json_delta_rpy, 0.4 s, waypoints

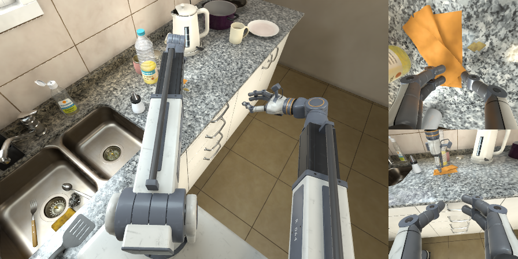R 608 208 1018, 3 91 -42, 100 -4 -1, 30, tips 0 -24 146, 12 23 147, -12 23 147. L 544 561 941, 0 17 -99, 1 -99 -17, 28, tips 0 23 146, 12 -22 147, -12 -22 147. Camera 19 44 1634, 46 34 -82, 60 -80 0

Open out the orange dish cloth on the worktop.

{"right": {"thumb": {"thumb_x": 0.0, "thumb_y": 0.0, "thumb_z": 0.1}, "index": {"index_x": 0.0, "index_y": -0.4, "index_z": 0.7}, "middle": {"middle_x": 0.0, "middle_y": -0.4, "middle_z": 0.7}}, "left": {"position": {"x": 0.4, "y": 1.7, "z": -10.7}, "thumb": {"thumb_x": 0.0, "thumb_y": 0.3, "thumb_z": 0.1}, "index": {"index_x": 0.0, "index_y": -0.6, "index_z": 0.1}, "middle": {"middle_x": 0.0, "middle_y": 0.1, "middle_z": 0.1}}}
